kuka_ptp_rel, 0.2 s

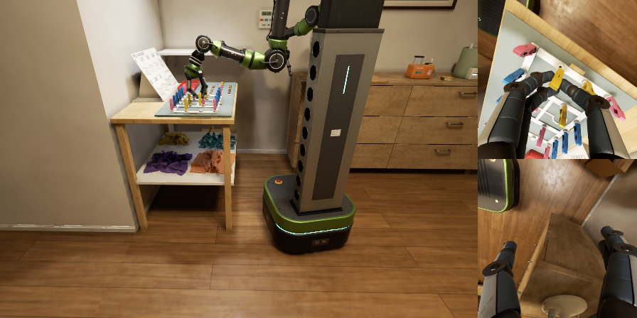R joints -23 55 21 -1 -116 4, 618 0 867, 2 -6 -100, 94 35 0, 126, tips 0 -75 146, 12 74 147, -12 74 147. L joints 85 -3 112 -12 -78 -160, 98 611 862, 2 -13 -99, -27 95 -13, 0, tips 0 9 144, 12 -12 147, -12 -3 145. Torso joints 657. Base. Camera -1177 629 1188, 87 -15 -48, -17 -99 0

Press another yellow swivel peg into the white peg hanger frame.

R: PTP_REL {A1 -0.01, A2 -0.03, A3 0.06, A4 0.00, A5 -0.03, A6 0.01}
L: PTP_REL {A1 -0.02, A2 -0.02, A3 -0.30, A4 -0.03, A5 0.31, A6 0.10}
L: SET_thumb({thumb_x 0.0, thumb_y 3.0, thumb_z 2.2})
L: SET_index({index_x 0.0, index_y -2.9, index_z 0.9})
L: SET_middle({middle_x 0.0, middle_y -4.0, middle_z 3.0})
